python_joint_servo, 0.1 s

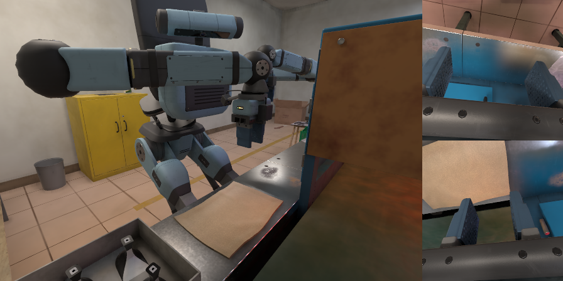R joints 85 53 -86 115 -93 91 -116, 523 -263 910, 0 0 -100, 3 100 0, 42. L joints 88 29 -80 131 -85 98 -77, 360 80 978, 0 0 -100, 0 100 0, 94. Torso joints 185. Camera 794 -700 1060, -65 70 -29, 73 68 -1
right.servo_j([1.482, 0.921, -1.507, 2.008, -1.621, 1.587, -2.031])
right.gripper.move(0.042)
left.servo_j([1.543, 0.503, -1.394, 2.291, -1.482, 1.710, -1.349])
left.gripper.move(0.094)
torso.move(0.185)

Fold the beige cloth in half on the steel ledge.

right.servo_j([1.489, 0.922, -1.500, 2.009, -1.611, 1.598, -2.031])
left.servo_j([1.551, 0.502, -1.385, 2.289, -1.469, 1.715, -1.348])
torso.move(0.157)
